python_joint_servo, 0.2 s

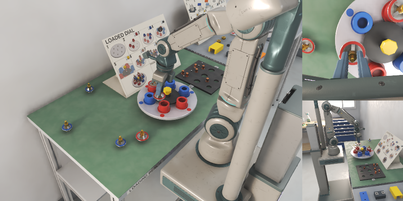R joints -14 -7 -18 137 0 42 -19, 371 -20 151, 13 4 -99, 26 -97 0, 16. Torso joints 487. Base. Camera -211 710 885, 50 -58 -64, -76 -65 0
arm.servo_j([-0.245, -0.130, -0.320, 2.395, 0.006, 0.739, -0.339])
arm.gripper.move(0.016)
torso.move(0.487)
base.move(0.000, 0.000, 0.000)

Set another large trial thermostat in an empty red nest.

arm.servo_j([-0.225, -0.157, -0.341, 2.453, -0.011, 0.715, -0.367])
arm.gripper.move(0.000)
